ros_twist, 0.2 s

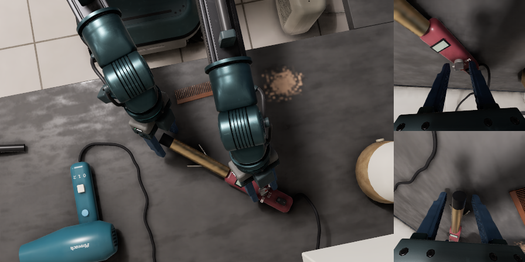R 726 45 36, 38 12 -92, -77 60 -24, 47. L 865 217 50, 48 18 -86, -35 94 0, 34. Camera 809 87 914, -10 3 -99, 20 98 1

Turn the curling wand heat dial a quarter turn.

right_twist: {linear: {x: 0.003, y: 0.001, z: 0.002}, angular: {x: -0.01, y: 0.01, z: 0.00}}
right_gripper: {position: 0.007}
left_twist: {linear: {x: 0.000, y: 0.000, z: 0.000}, angular: {x: 0.00, y: 0.00, z: 0.00}}
left_gripper: {position: 0.034}
